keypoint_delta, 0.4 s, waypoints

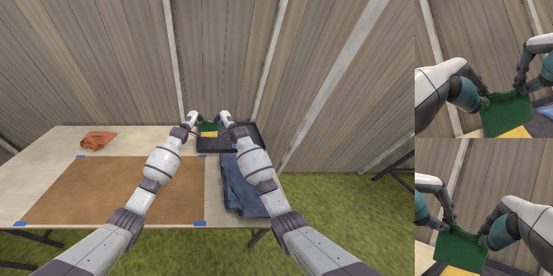R 63 538 775, -39 65 65, 0 -70 71, 0, tips 20 46 154, 30 63 155, 6 66 153. L -45 539 777, 39 65 65, 0 71 -71, 0, tips 21 -48 153, 31 -67 155, 6 -69 154. Base. Head 0 42. Camera 1550, 0 67 74, 100 0 0

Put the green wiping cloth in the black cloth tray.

R500562570500503497500497503t504521493i499489496m500497499 L499561568500500501500500501t502485495i498512495m500502498 B500500500 E500500
